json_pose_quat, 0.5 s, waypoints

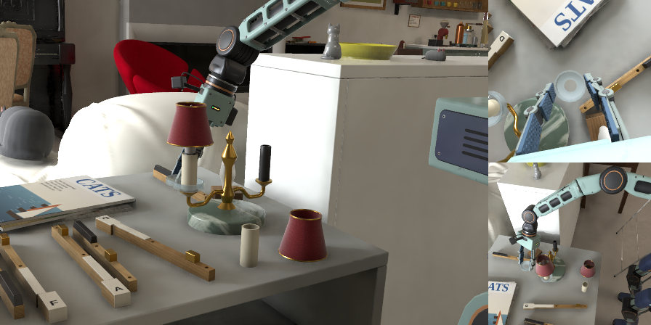R 706 239 72, 9 36 -93, 97 -25 -1, 57. Camera -404 650 384, 87 -43 -23, -43 -90 5
{"arm": {"position": [0.706, 0.239, 0.072], "rotation": [0.119, -0.776, -0.601, -0.149], "gripper": 0.057}}

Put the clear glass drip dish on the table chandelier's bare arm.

{"arm": {"position": [0.664, 0.157, 0.170], "rotation": [0.120, -0.773, -0.605, -0.148], "gripper": 0.053}}
